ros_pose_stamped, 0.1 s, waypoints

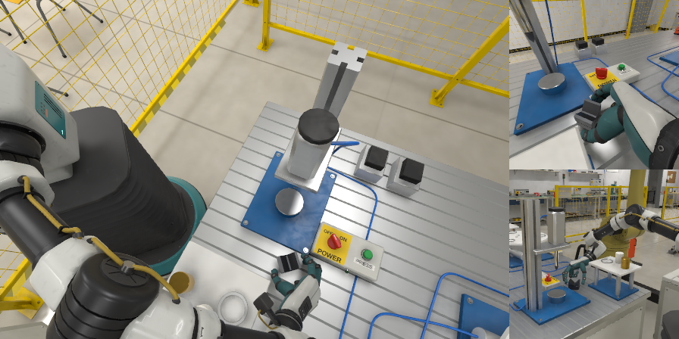R 498 -484 32, 3 64 -77, 100 2 5, 67, tips 15 6 125, 23 88 126, 6 88 125, -10 40 67, -22 39 60. Camera 399 -504 716, 14 40 -90, 94 -34 0
pose: {position: {x: 0.4982, y: -0.4844, z: 0.0321}, orientation: {x: -0.652, y: -0.678, z: -0.255, w: 0.224}}
gripper: {position: 0.0670}
thumb: {thumb_x: 0.0149, thumb_y: 0.0062, thumb_z: 0.1247}
index: {index_x: 0.0235, index_y: 0.0882, index_z: 0.1256}
middle: {middle_x: 0.0062, middle_y: 0.0882, middle_z: 0.1252}
ring: {ring_x: -0.0096, ring_y: 0.0401, ring_z: 0.0666}
little: {little_x: -0.0216, little_y: 0.0390, little_z: 0.0601}

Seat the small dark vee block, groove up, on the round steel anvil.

pose: {position: {x: 0.4992, y: -0.4789, z: 0.0257}, orientation: {x: -0.651, y: -0.678, z: -0.259, w: 0.225}}
gripper: {position: 0.0673}
thumb: {thumb_x: 0.0150, thumb_y: 0.0058, thumb_z: 0.1247}
index: {index_x: 0.0235, index_y: 0.0878, index_z: 0.1256}
middle: {middle_x: 0.0060, middle_y: 0.0883, middle_z: 0.1258}
ring: {ring_x: -0.0097, ring_y: 0.0401, ring_z: 0.0667}
little: {little_x: -0.0214, little_y: 0.0391, little_z: 0.0602}
